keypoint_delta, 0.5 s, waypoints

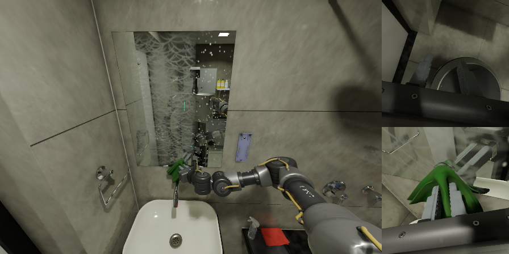R -47 482 586, -46 30 84, 87 -1 49, 15. L -259 954 11, -4 85 53, 100 0 7, 44. Base. Head -24 22. Camera 1673, 0 37 93, 100 0 0

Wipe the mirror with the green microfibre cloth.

R581472502508491510497491502 L500500501500500500500500500 B500500500
